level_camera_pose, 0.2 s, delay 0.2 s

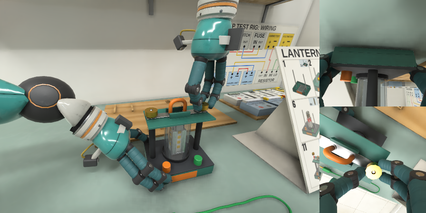R 91 102 251, 0 100 0, 69 0 72, 18, tips 0 -19 145, 12 17 146, -12 17 146. L -11 234 226, 70 70 17, -24 0 97, 103, tips 0 61 146, 12 -59 147, -12 -59 147. Base. Head -16 24. Camera 1078, 0 41 91, 100 0 0
R523526313500600500569500572018t500500500i500500500m500500500 L497559306570570517476500597103t500500500i500500500m500500500 B500500500 E500500

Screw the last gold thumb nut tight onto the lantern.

R523525313500600500489500599026t500497500i500505500m500504500 L497559306570570517476500597089t500462499i500532499m500532499
